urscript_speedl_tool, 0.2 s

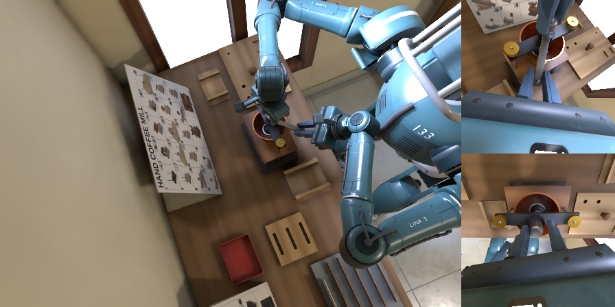R 24 1016 438, 0 100 -1, -57 1 82, 33. L 113 1044 404, -67 70 24, 33 0 94, 16. Base. Camera 1241, -8 95 31, 100 9 0

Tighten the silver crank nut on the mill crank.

speedl(in_tool([-0.001, -0.005, 0.001, 0.01, -0.01, -1.56]), a=5) # right
rq_move(179) # right
speedl(in_tool([0.000, 0.000, 0.000, 0.00, 0.00, 0.00]), a=5) # left
rq_move(217) # left
set_base([0.000, 0.000, 0.00])
